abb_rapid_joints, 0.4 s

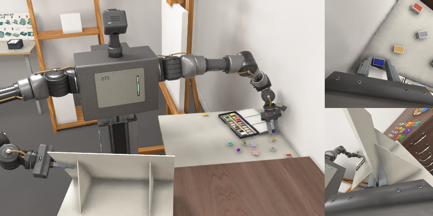R joints 83 82 -103 125 -11 31 -83, 418 -246 1065, 18 95 -27, 81 -30 -50, 3. L joints 110 83 136 58 51 16 -49, 173 844 819, 42 8 -91, 18 -98 0, 38. Torso joints 754. Base. Camera 1306 -180 1798, -82 26 -51, 30 95 0
T_ROB_R: MoveAbsJ [83.1,81.6,-102.6,124.7,-10.8,31.4,-83.4], vmax, fine, tool0;
T_ROB_R: g_MoveTo 2.8;
T_ROB_L: MoveAbsJ [109.5,82.9,136.0,57.6,51.0,16.2,-48.6], vmax, fine, tool0;
T_ROB_L: g_MoveTo 38.1;
Set_torso [753.9];
Set_base [0.0,0.0,0.0];

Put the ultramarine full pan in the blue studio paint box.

T_ROB_R: MoveAbsJ [82.5,81.6,-102.9,124.5,-9.6,31.7,-83.7], vmax, fine, tool0;
T_ROB_R: g_MoveTo 0.2;
T_ROB_L: MoveAbsJ [112.5,83.8,136.1,57.7,48.4,17.6,-50.6], vmax, fine, tool0;
Set_torso [755.3];
